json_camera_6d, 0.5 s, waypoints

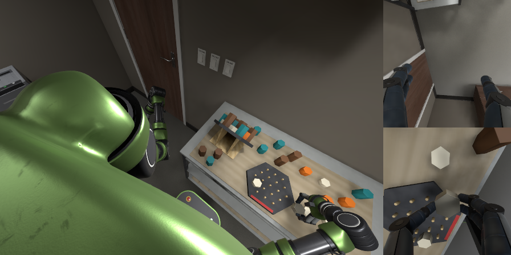R 523 393 631, 0 57 82, -21 80 -56, 38, tips 0 -27 144, 12 28 146, -12 28 146. L -265 -85 963, -6 33 94, -75 61 -26, 126, tips 0 75 145, 12 -74 147, -12 -74 147. Base. Camera 849, 0 -54 -84
{"right": {"position": [0.523, 0.393, 0.631], "rotation": [0.977, 0.174, -0.120, -0.211, 0.801, -0.561], "gripper": 0.038, "thumb": [0.000, -0.027, 0.144], "index": [0.012, 0.028, 0.146], "middle": [-0.012, 0.028, 0.146]}, "left": {"position": [-0.265, -0.085, 0.963], "rotation": [0.663, 0.717, -0.216, -0.747, 0.611, -0.261], "gripper": 0.126, "thumb": [0.000, 0.075, 0.145], "index": [0.012, -0.074, 0.147], "middle": [-0.012, -0.074, 0.147]}, "base": [0.000, 0.000, 0.000]}

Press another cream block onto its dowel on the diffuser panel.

{"right": {"position": [0.482, 0.371, 0.678], "rotation": [0.987, 0.130, -0.090, -0.158, 0.809, -0.566], "gripper": 0.023, "thumb": [0.000, 0.000, 0.134], "index": [0.012, 0.005, 0.139], "middle": [-0.012, 0.005, 0.139]}, "left": {"position": [-0.265, -0.085, 0.963], "rotation": [0.663, 0.717, -0.215, -0.747, 0.612, -0.261], "gripper": 0.126, "thumb": [0.000, 0.075, 0.145], "index": [0.012, -0.074, 0.147], "middle": [-0.012, -0.074, 0.147]}, "base": [0.000, 0.000, 0.000]}
